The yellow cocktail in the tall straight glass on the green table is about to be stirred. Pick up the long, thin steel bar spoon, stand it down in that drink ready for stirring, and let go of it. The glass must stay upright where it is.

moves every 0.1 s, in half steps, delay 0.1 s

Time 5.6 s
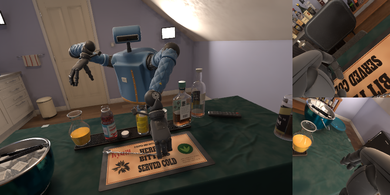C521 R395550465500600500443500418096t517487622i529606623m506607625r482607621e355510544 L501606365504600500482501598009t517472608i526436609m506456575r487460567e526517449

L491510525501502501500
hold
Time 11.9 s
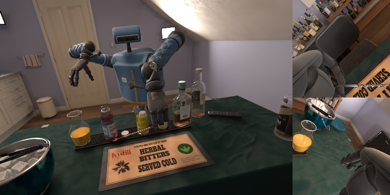C521 R394551465500600500443500418096t517487622i529606623m506607625r482607621e355510544 L502576367512599496490505599000t516463607i524449609m506455564r486457557e535503457

L516444485484524477500e513498505
L515444486484522477500e514498506
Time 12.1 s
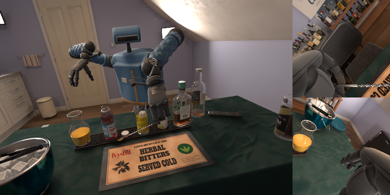C521 R394551465500600500443500418096t517487622i529606624m506607625r482607621e355510544 L504570364520597488500512599000t516463607i524449609m506455564r486457557e535500458

L513444488482522478500t503493497m500500499r500500499
L507444488482524478500
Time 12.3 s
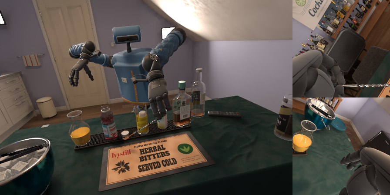C521 R394550465500600500443500418096t517487622i529606623m506607625r482607621e355510544 L506564362527594481509518598000t516463607i524449609m506455564r486457557e537500459

L507444490482526478500
L504444493482526481500
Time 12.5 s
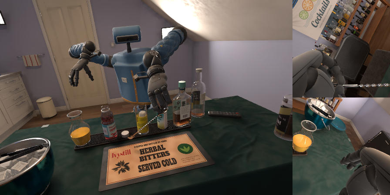C521 R394550465500600500443500418096t517487622i529606624m506607625r482607621e355510544 L507558360533590471520523595000t516463607i524449609m506455564r486457557e539498461

L503446494482524481500
L502448496482524481500
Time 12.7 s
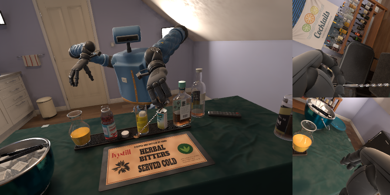C521 R394551465500600500443500418096t517487622i529606624m506607625r482607621e355510544 L508551358536585462532527591000t516463607i524449609m506455563r486457556e541497463

L500446497482526484500
L497446500483528485500
